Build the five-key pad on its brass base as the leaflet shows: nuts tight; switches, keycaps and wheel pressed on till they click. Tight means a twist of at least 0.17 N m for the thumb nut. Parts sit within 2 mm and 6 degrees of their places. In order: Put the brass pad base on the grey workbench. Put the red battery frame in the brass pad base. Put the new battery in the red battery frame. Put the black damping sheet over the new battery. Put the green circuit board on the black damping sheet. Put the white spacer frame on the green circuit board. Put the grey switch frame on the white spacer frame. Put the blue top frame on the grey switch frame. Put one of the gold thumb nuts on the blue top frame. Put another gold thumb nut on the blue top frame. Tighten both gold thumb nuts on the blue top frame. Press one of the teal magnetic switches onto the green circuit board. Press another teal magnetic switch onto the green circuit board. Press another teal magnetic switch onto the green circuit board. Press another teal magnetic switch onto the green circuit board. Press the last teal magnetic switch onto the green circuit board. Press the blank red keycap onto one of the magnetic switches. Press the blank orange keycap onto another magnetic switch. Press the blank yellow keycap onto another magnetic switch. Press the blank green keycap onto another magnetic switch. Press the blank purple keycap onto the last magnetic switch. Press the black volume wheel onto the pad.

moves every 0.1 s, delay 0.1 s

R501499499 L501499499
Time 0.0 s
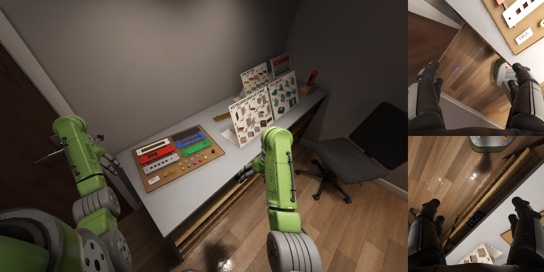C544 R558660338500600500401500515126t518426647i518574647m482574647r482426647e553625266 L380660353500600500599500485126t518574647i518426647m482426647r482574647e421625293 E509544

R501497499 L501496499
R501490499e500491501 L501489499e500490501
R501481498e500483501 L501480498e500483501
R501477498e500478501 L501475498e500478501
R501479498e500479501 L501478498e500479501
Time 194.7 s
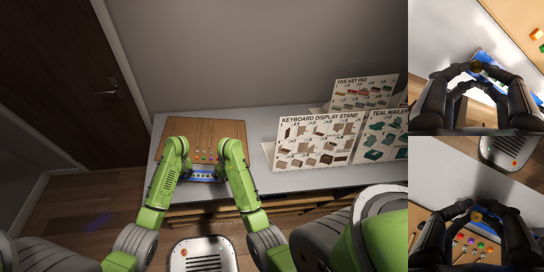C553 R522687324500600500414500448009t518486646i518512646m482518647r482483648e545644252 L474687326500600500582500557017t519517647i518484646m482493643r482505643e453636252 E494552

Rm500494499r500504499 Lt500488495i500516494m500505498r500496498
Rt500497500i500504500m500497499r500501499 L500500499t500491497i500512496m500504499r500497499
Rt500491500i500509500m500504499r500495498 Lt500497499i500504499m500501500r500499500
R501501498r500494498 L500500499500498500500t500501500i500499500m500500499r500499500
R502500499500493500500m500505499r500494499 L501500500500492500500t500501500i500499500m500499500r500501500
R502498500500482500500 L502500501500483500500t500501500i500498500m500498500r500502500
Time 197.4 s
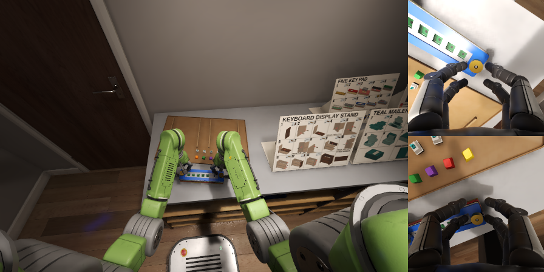C553 R521686331500600500592500461031t518476646i518524647m482523646r482477647e543633258 L469686333500600500412500452031t519523646i518477646m482477646r482523647e454643260 E494552

Rt500504500i500495500r500505500 Li500504500m500504500r500495500
R500499498500501500500t500504500i500495500m500496500r500505500 L500500499500501500500t500495500i500504500m500504500r500495500
R501499498500507500500t500504500i500495500m500496500r500505500 L501500499500507500500t500495500i500504500m500504500r500495500
R502500498500515500500t500504500m500496500r500501500 L502499500500516500500t500501500i500504500m500504500
R504500497500530500500t500501499i500497499m500497499r500505498 L505499500500532500500t500499500i500501500m500501500r500499500
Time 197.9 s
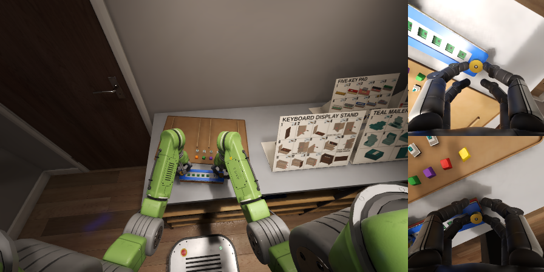C553 R522686331500600500589500454018t518482646i518517647m482519647r482482647e543633257 L470686334500600500409500459021t519518647i518481647m482482646r482516647e454643261 E494552

R505500495500544500500t500508496i500486494m500485494r500516493 L507500500501547500500t500489495i500515494m500513495r500486494
R505500493500551500500t500516492i500475487m500474487r500528486 L508500499500554500500t500479491i500528487m500525488r500474487
R504499492500552500500t500521489i500470482m500465481r500535480 L508499498500555500500t500475487i500534481m500530483r500470482
R502499491500552500500t500516492i500478486m500467481r500534480 L508499496500555500500t500478489i500530484m500520488r500480488
R501499491500552500500t500513494i500482490m500468483r500533482 L507499494500555500500t500479491i500529486m500518491r500483491
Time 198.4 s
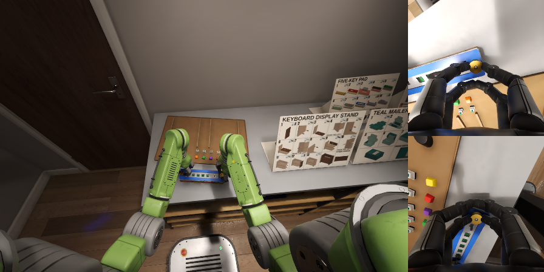C553 R524686328500600500524500403000t518493642i518501639m482515645r482486645e544637254 L474686333500600500412500547012t519514645i518485645m482495642r482503641e455641260 E494552

R499499491499551500500t500511495i500486492m500471485r500530484 L505499493500555500500t500482493i500525489m500515493r500486493
R497499491499551500500t500511495i500487493m500472486r500529485 L504499492500555499500t499484493i500524490m500514494r500487494
R496500492500552500500t500510495i500488493m500474487r500528486 L502499491500555499500t499485494i500522491m500512495r500489495
R495500493500548500500t500507496i500491495m500477489r500524488 L500499491500555500500t500489495i500517493m500507497r500494497
R496499496499530500500t500506497i500494497m500480491r500521490 L499500491500555500500t500492497i500512495m500503499r500498499
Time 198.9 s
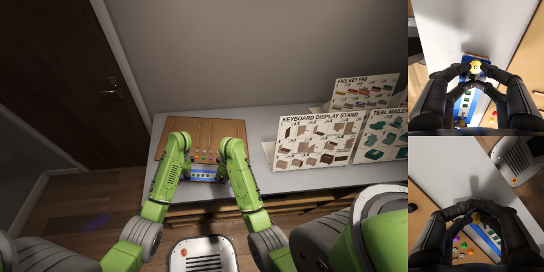C553 R523686324500600501434500425000t518492643i518501640m482515645r482486645e545641252 L476686330500600500495500600013t518514646i518485646m482494643r482504642e455638257 E494552

R498500498499511500500t500505498i500496498m500482492r500520491 L497500491500555500500t500494498i500509497m500499500r500501501
Rm500482492r500520491 L495500492500555500500t500496498i500507497m500497500r500503501
Rt500506497i500494498m500481492r500521491 L494500493500551500500t500496499i500505499m500497502r500503502
Rt500505498i500495499m500483493r500520492 L496500496500532500500t500497499i500504499m500497502r500504502
R500499499t500504499i500496499m500484494r500518493 L499500498500512500500t500495499i500505499m500499501r500501501
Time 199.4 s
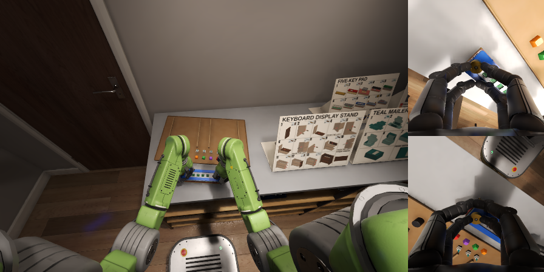C553 R523686323500600500421500438000t518492643i518501640m482513645r482486645e545642252 L474686326500600500580500560013t519514646i518485646m482491644r482507644e453635253 E494552

Rt500493504i500514506m500501502r500499501 L500500499t500496499
Lt500497499i500504499m500499500r500501500
Rm500501502r500499501 Lm500498501r500502501
L499500499t500498499i500503499m500497501
Rm500499500 L499500499t500498500i500502500r500502501
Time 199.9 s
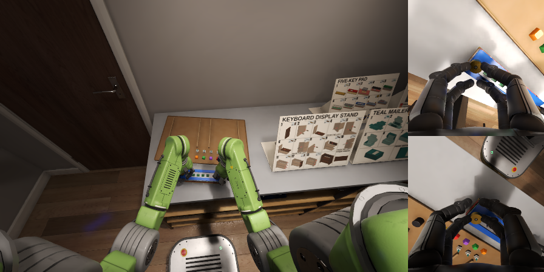C553 R523686323500600500421500438012t518486647i518514646m482516647r482484647e545642252 L474686326500600500583500556014t519514646i518484646m482489645r482509645e453635253 E494552

L499501499r500502501
L499501499
Lm500499500
hold
Lr500501500
Rt500494500i500506500m500503499r500497499 Lt500498499i500501499m500498500r500502500
Rt500491500i500509500m500507499r500493499 Lt500503500i500498500m500495501r500506501
R500500500500496500500 L499501499500496500500t500507500i500494500m500491501r500510501
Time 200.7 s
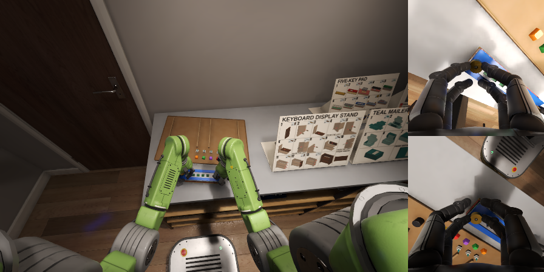C552 R523686323500600500421500438018t518482647i518517646m482518647r482482647e545642252 L474686326500600500582500557016t518515647i518484646m482486646r482512646e453635253 E494552

R501499501501489500500 L500501500500488499500t500508500i500494500m500491501r500511500
R502497502501475500500 L502501502500474499500i500495500
R503496504500459500500 L504501504500457500500
R503497507500449500500 L505501507499446500500
R503498508500445500500 L505500507499443500500
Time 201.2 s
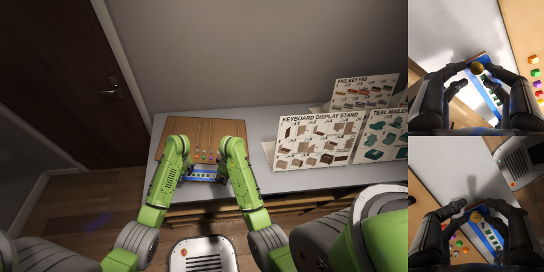C552 R524685325500600500458500409031t518476647i518523646m482523646r482477646e545641253 L475686328500600500546500589032t518523647i518476647m482477647r482523646e454636254 E494552

R502499507500445500500 L502501507500442500500
R499500507501446500500 L499501508500442500500
R497501507501445500500 L498501508500442500500
R495503507500445500500 L496501508501442500500
R496503505500458500500 L494501506501442500500
